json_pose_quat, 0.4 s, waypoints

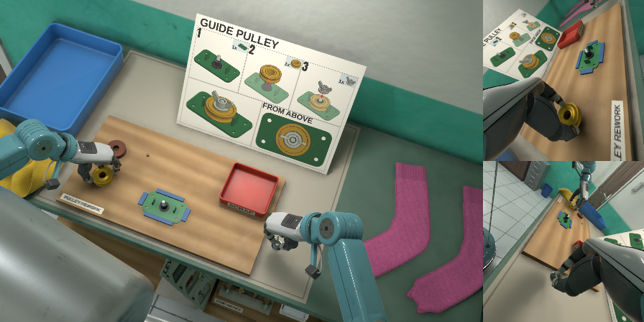R 448 -224 55, 0 0 -100, 29 96 0, 5, tips 15 32 124, 16 58 126, 7 45 63. L 484 228 35, 0 0 -100, -67 74 0, 28, tips 15 -16 124, 15 -73 125, 7 -44 71. Base. Camera -11 -212 1155, 50 10 -86, 31 -95 6
{"right": {"position": [0.448, -0.224, 0.055], "rotation": [0.001, 0.149, 0.989, 0.001], "gripper": 0.005, "thumb": [0.015, 0.032, 0.124], "index": [0.016, 0.058, 0.126], "middle": [0.007, 0.045, 0.063]}, "left": {"position": [0.484, 0.228, 0.035], "rotation": [0.002, 0.362, -0.932, 0.000], "gripper": 0.028, "thumb": [0.015, -0.016, 0.124], "index": [0.015, -0.073, 0.125], "middle": [0.007, -0.044, 0.071]}, "base": [0.000, 0.000, 0.000]}

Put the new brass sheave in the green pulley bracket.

{"right": {"position": [0.448, -0.224, 0.056], "gripper": 0.000, "thumb": [0.016, 0.039, 0.123], "index": [0.017, 0.051, 0.123]}, "left": {"position": [0.482, 0.203, 0.079], "rotation": [0.001, 0.361, -0.932, 0.001], "gripper": 0.013, "thumb": [0.016, -0.037, 0.120], "index": [0.017, -0.053, 0.120], "middle": [0.007, -0.044, 0.067]}}
